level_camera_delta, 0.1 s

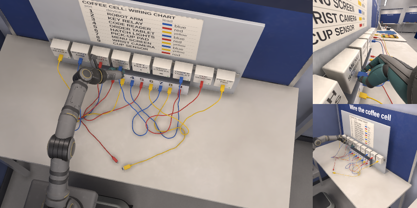R -163 1565 783, 16 72 68, 95 6 -29, 2, tips 10 30 103, 13 51 106, 6 38 53. Base. Camera 1755, 0 93 37, 100 0 0

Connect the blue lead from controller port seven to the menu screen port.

R499502507499501499499t509528486i507468482m500500500 B500500500
